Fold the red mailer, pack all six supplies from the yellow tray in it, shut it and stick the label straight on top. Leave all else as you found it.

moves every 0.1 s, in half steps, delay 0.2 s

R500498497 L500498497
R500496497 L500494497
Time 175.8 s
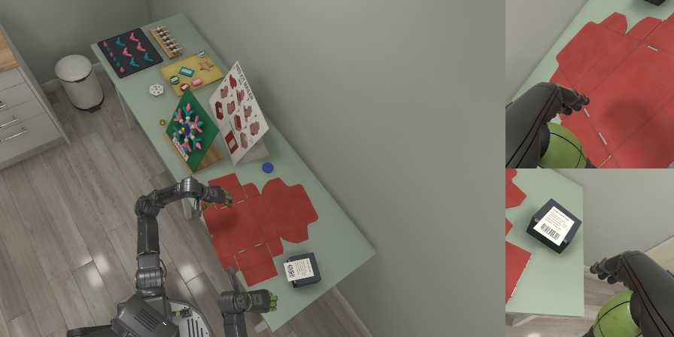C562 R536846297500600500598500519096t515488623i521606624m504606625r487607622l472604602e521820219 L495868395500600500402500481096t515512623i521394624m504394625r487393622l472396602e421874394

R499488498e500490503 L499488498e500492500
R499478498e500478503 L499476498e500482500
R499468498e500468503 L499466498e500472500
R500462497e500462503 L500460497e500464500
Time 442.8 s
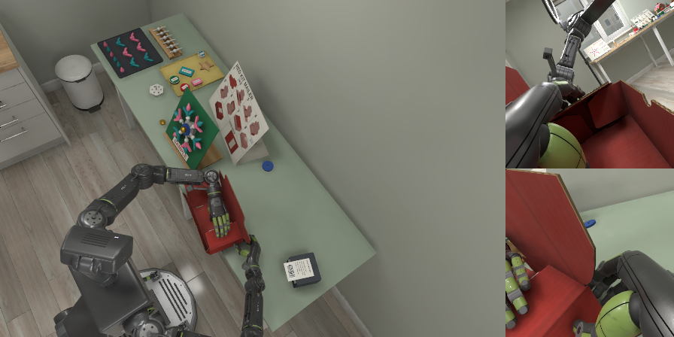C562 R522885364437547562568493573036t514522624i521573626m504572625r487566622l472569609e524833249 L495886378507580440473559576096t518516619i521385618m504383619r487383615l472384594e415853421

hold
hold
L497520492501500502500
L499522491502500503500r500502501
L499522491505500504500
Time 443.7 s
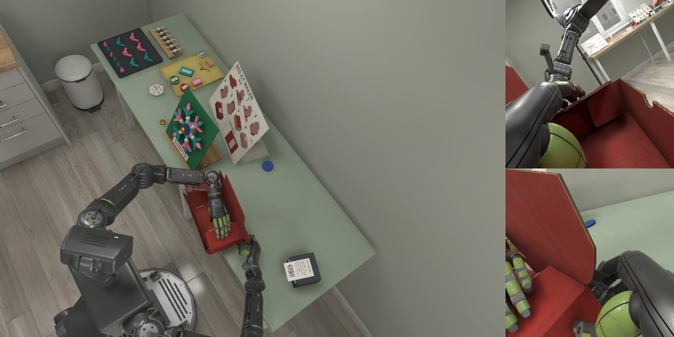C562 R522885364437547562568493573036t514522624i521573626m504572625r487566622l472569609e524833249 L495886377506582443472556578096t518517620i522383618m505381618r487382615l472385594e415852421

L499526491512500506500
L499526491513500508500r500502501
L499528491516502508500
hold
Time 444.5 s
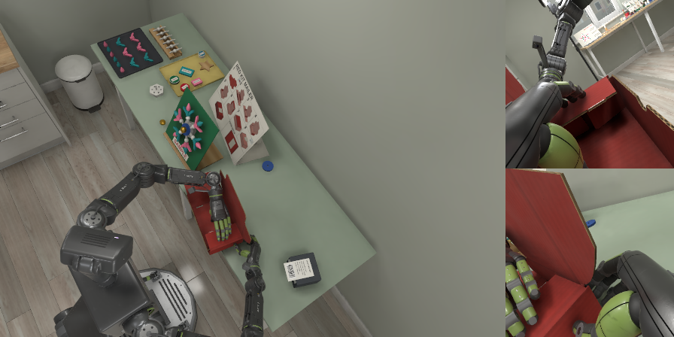C562 R522885364437547562567493574037t513521624i521573626m504572625r487566622l472569609e524833249 L495887376503586450470549582096t516515620i522384619m505381618r488382615l472385594e417850421

Lt499497501i499504502m499506503
hold
L497520495506502501500t499495502i500505502m499507503
L496518498509502499500t499493502i500506502m499508503
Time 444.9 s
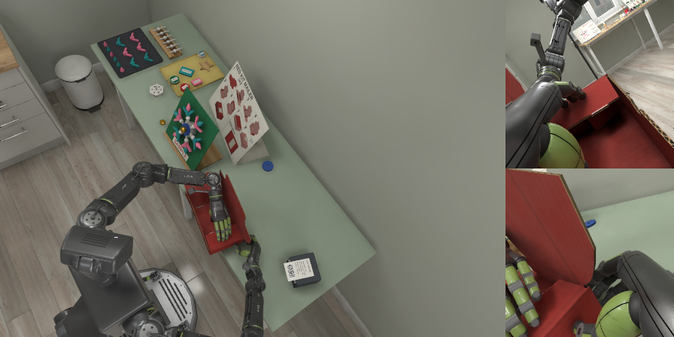C562 R522885364437547562567493574037t513521624i521573626m504572625r487566622l472569609e524832249 L495888376502587451470548583096t516515620i521386619m505381618r488382615l472385594e417850421

L499516498510502497500t499493502i499507502r500502501
L499512498515502497500t500494501l500501501
L498510501517504496500i499508503r500502501
L498508504519502496500t500499500i499507502
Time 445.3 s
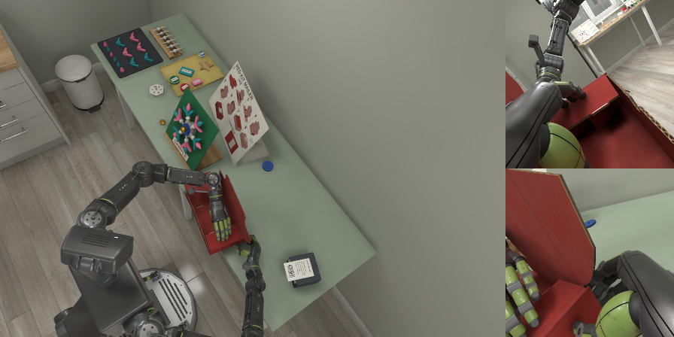C562 R522885364437547562567493574037t513521624i521573626m504572625r487566622l472569609e524832249 L496888376505588453472547584096t515509622i522386619m505381618r488383615l472385594e416850422

L499508506518502497500t500505499i500504502m499506503
L497510507516500498500t500512497i499500500m499503502r500499499
L497512510516496501500t498515495i500497499m499501501r500498499
L496514512517494503500t498512496i499498499
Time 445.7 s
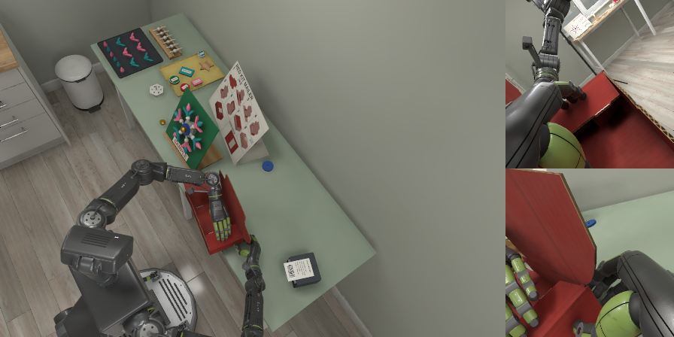C562 R522885364437547562567493574036t513521624i521573626m504572625r487566622l472569609e524833249 L496887378509591460476541588096t515509622i522386619m505381618r488384616l472385595e416848423

L496514512516494506500t499507497m498505502
L496514512515492507500m497509503
L498518514516490506500m497512504r499501500
L499522513517490507500t501500499i498506502m496514505r499502501
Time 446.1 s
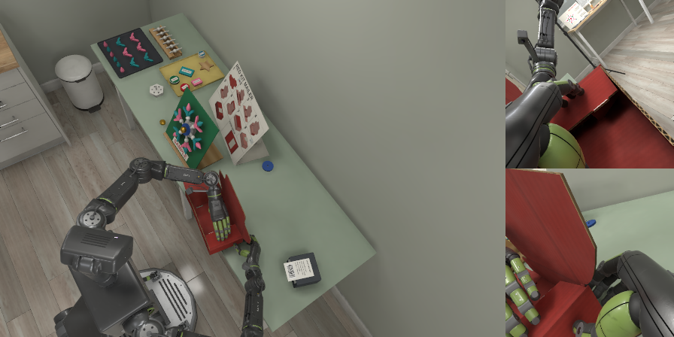C562 R522885364437547562567493573036t513522624i521573626m504572625r487566622l472569609e524833249 L496887379510594466474535590096t514523618i522379616m506374615r488380614l472385595e414846424

L501524512517492507500i498508503m496517506r499503501
L503526510516492508500t501500500i497510504m495520507r499504502
L503528508i497510505m495523508r499505502
Lt501500500i497511505m494525508r499506503
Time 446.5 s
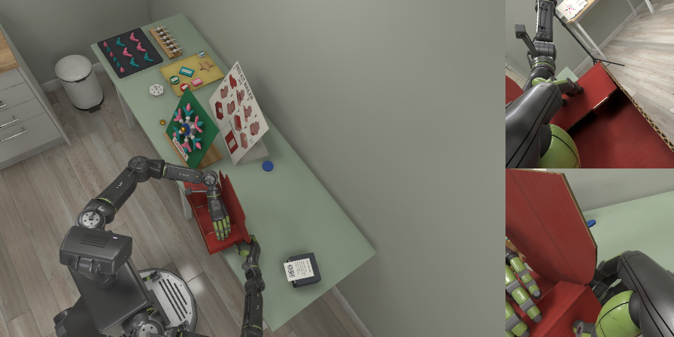C562 R522885364437547562568493573036t513522624i521574626m504572625r487566622l472569609e524833250 L496887381510595471471531591096t515523616i522378614m507371613r488379613l472385595e413844425

Li497512505m494527509
Li497512505m494529509
Li497512506m494530509r498505503
Lt501500500i497512505m494531508r498505502
Li497512505m494532508
